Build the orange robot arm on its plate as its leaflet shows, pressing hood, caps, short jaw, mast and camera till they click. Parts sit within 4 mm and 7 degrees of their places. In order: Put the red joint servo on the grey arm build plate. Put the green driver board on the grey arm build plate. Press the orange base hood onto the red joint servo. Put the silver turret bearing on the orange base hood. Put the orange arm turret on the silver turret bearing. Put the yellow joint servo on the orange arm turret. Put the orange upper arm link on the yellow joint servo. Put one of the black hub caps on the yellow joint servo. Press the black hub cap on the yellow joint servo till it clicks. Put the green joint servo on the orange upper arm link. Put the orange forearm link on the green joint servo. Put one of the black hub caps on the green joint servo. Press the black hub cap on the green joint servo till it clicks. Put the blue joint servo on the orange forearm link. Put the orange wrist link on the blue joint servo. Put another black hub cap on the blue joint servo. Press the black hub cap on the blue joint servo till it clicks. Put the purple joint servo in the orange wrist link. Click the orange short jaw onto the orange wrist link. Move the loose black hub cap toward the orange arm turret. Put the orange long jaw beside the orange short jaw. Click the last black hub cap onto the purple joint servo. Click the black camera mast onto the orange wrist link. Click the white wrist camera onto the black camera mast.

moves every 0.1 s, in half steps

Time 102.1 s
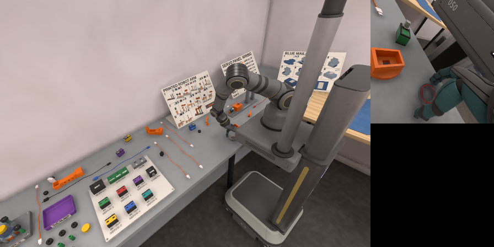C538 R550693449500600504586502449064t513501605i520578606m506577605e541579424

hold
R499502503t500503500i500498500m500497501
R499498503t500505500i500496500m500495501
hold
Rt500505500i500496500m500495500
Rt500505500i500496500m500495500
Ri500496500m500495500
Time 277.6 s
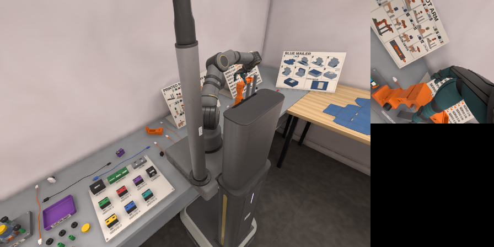C538 R575636529519597513440501580077t513494605i520584606m505584606e524575453

hold
hold
R503522501500494500500
R509542501500488500500
R511548503500486500500
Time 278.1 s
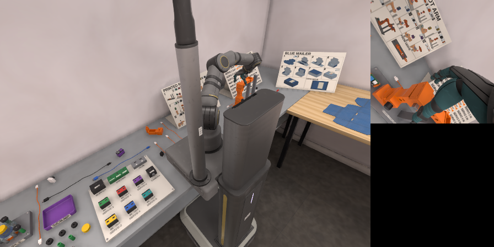C538 R576639529519597513438502578077t513494605i520584606m505584606e526577454

R511538501500490500500
R504522501500494500500
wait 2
R500498500
hold
Rt500502500i500499500m500498500
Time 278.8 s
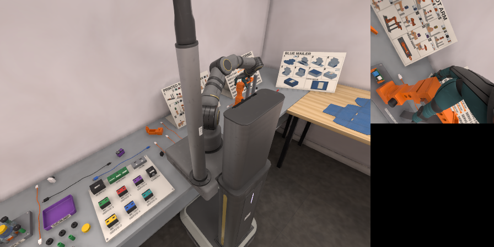C538 R577645529519597514434502575077t513494605i520584606m505584606e529581455

Rt500504500i500496500m500496500
Rt500504500
Rt500503500i500497500m500496500
Rt500503500i500497500m500496500
Rt500503500i500497500m500496500
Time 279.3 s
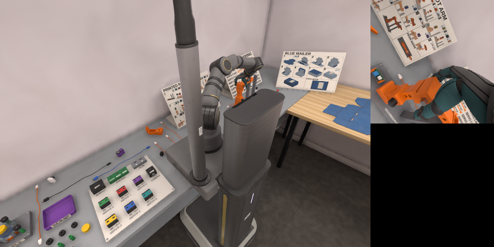C538 R577645529519597514434502575068t513499605i520580606m505580606e529581455

Rt500503500i500497500m500495500
Rt500503500i500497500m500495500
Rt500503500i500497500m500495500
Rt500503500i500497500m500495500
Rt500503500i500497500m500498500
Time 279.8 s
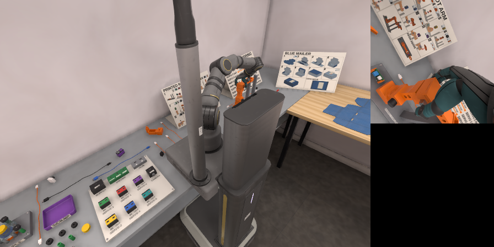C538 R577645529519597514434502575058t513503605i520575606m505573606e529580455

Rt500503500i500497500m500501500
Rt500503500i500497500
Rt500503500i500497500
Rt500503500i500497500
Rt500498500i500502500
Rt500503500i499500500m500497500
Rt500509500i499496500m500494499
Rt501516498i499492499m500492498
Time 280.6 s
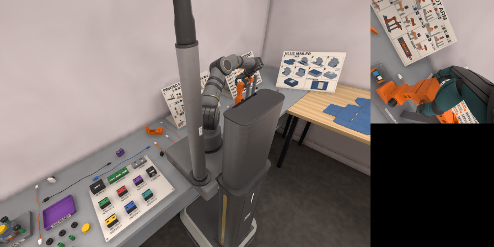C538 R577645529519597514434502575051t513508605i520572606m505572606e529580455

Rm500492498
Rt501516498i500491500m500491499
Ri500491500m500491499
hold
Rt500516498
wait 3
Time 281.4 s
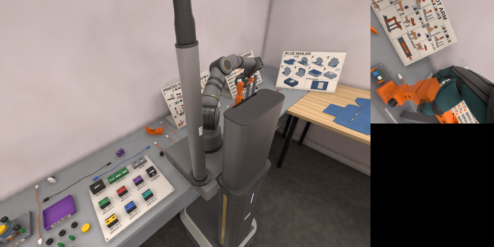C538 R577645529519597514434502575049t513509605i520571606m505571605e529581455

hold
hold
hold
hold
hold
hold
hold
hold
hold
hold
hold
Rt501516498
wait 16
Rt502525495i499487498m500487497
Rt502530493i499485498m499485497
Rt502531493i499484498m499484497
hold
hold
Rt502531492m500484496
hold
hold
Rt501525495i499487498m500487497
Rt500510499i499495500m500495499
Rt500499500i500501500m500501500
Rt500499500
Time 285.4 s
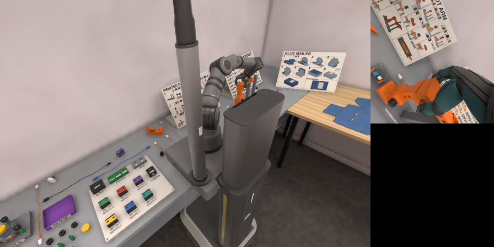C538 R577645529519597514434502575051t513508605i520572605m506571605e529581455

Rt500499500i500502500m500502500
Rt500499500i500502500m500502500
Rt500495500i500505500m500505500
Rt500490500i500510500m500510500
Rt500487500i500510501m500513500
Rt500491500m500508500
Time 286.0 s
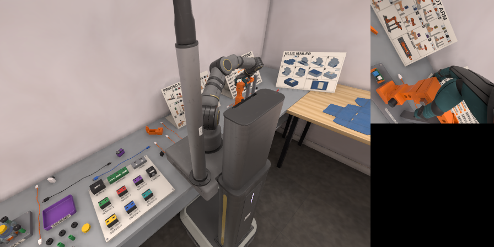C538 R577645529519597514434502575067t513500605i520580606m506579606e529580455

hold
hold
R498498501
R495486497
R492470496
R489458493
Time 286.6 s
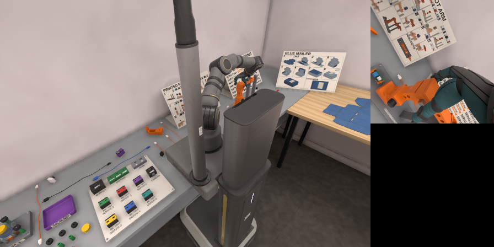C538 R577643529519597514434502575078t513494605i520584606m506585606e528579455

R489454493
R492468494
hold
hold
R500498500
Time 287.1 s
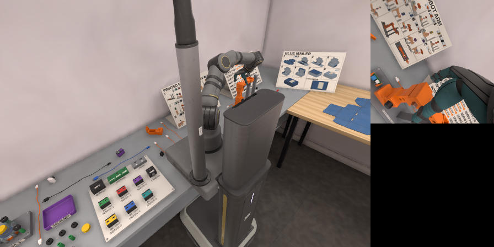C538 R576636527519597514434502575078t513494605i520584606m506585606e526576453

hold
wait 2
R459510488497488503500t500504500i500497500m500496500
R421522474493478504500t500510500i500492500m500490500e467468487
R395538459491470505500t500511500i500490500m500489500
R399550450491468505500t500510499i500491499m500488499
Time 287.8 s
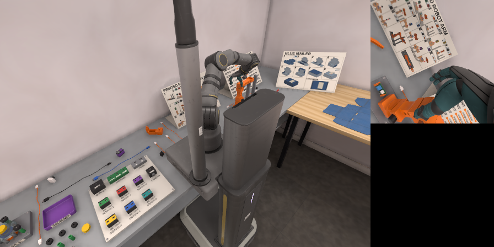C538 R567639525516598513428502569066t513500605i520578606m506579606e522572452

R406562439489464505500t500508500i500491500m500495500
R410566434489462505500t500504500i500497500m500495500
R414566424489458504500t500501500i500501500m500499500
R416564419489456504500t500507499i499498499m500496499
R418560417487456504500t500501500i500498500m500498500
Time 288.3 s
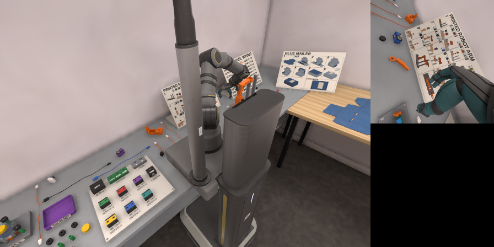C538 R544654508509599509410504542047t513510604i520571606m506569605e515567450

R416558419487458504500t500506500i500497500m500496500
R413556420489458504500t500498500i500499500m500500501
R411554423490460503500m500501500
R408552426490462503500
R407548430490466503500
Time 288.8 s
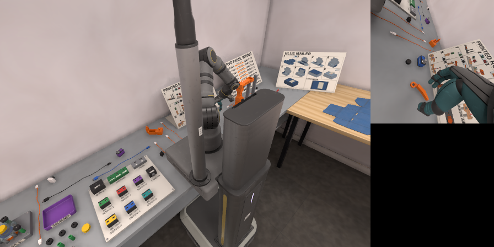C538 R527666492505600504401504515044t513511604i520568605m506568605e509565448

R402546432490470503500
R401544436492472500500
R403542444494474502500
R411538456494478502500
R430532471494482502500
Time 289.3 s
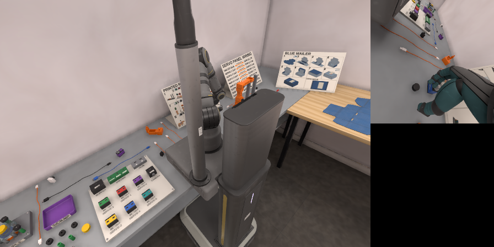C538 R502677476503600499401503490045t513510604i520568605m506568605e502565448

R451524484496486501500
R475514493498490501500
hold
hold
hold
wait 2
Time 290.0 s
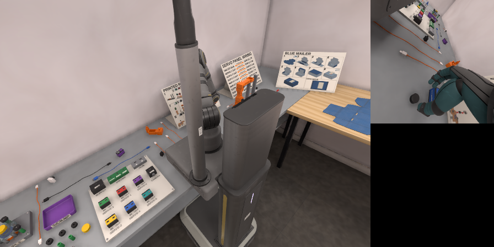C538 R496681474503600497402502483045t513510604i520568605m506568605e499566449

hold
R503500501
hold
hold
R500500500
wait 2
R501526497
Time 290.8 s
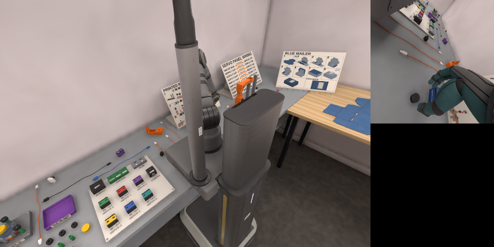C538 R496681474503600497402502483045t513510604i520568605m506568605e499566450

R503548495
R503558495
R501548497
R500536500
R500528500
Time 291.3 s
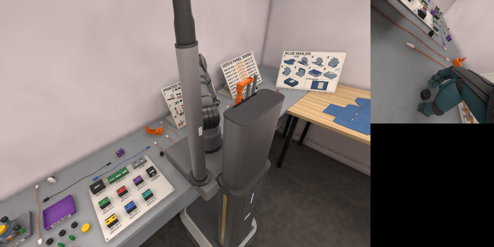C538 R497691473503600497402502483045t513510604i520568605m506568605e500574456

R500516500
R500508500
hold
hold
R499500503t500505500i500495500m500495500
R499498503
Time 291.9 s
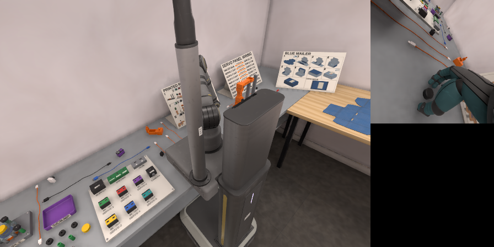C538 R497693473503600497402502483042t513512604i520566605m506566605e500575457

Rt500505500
Rt500504500i500495500m500495500
Rt500504500i500495500
Ri500495500m500496500
Rt500504500i500495500m500496500
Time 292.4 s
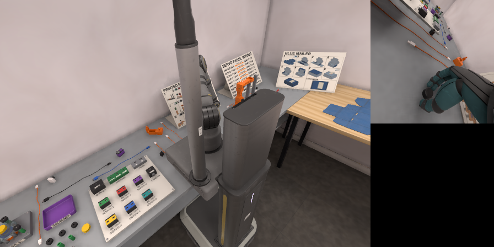C538 R497693473503600497402502483030t513517604i520559605m506560605e500575457

Rt500504500i500495500m500496500
Ri500495500m500496500
Rt499504500i500495500m500495500
Rt499504500i500495500m500496500
Rt500504500i500495500m500495500
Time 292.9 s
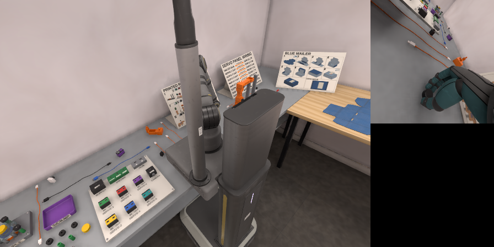C538 R497693473503600497402502483018t512522605i520552606m506554605e500575457

Rt500499500i500498500m500498500
Rt501505499i500498499m500498499
Rt501511497i499496498m499497498
Rt501515496i499494498m499495498
hold
R500496500i499494498m500494498
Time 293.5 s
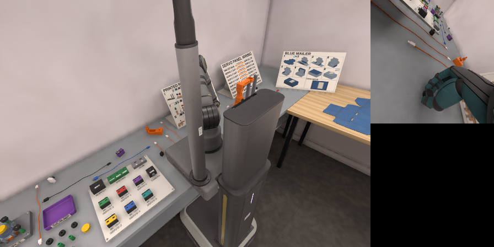C538 R497693473503600497402502483015t513524604i520550605m505553605e500575457

R498484501i499493498
R501472502499504503500m500493497
R509468508497514511500
R519470515496524520500
R532474523494530529500e555508508
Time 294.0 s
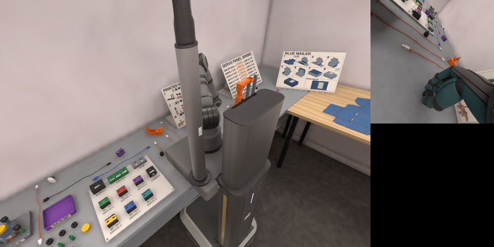C538 R497688474499600497401498488014t513524604i520549605m505552605e502573455

R540476529495532531500
R548476533497534530500
R553476536497534530500
R558476539499534530500
R563476541499532532500
